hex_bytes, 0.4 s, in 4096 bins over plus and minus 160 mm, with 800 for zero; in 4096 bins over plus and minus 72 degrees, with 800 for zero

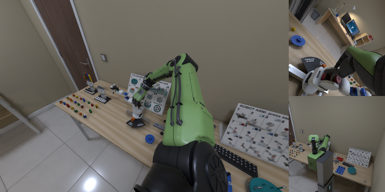R -59 494 527, -33 93 13, -53 -7 -84, 0, tips 15 39 124, 17 55 125, 6 46 62, -10 43 56. Base. Head -55 38. Camera 685, 0 62 79, 100 0 0

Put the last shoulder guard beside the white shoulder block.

8057F97FB800800800FDF7F474B8287ED8AB83B800800800800800800800800800800800
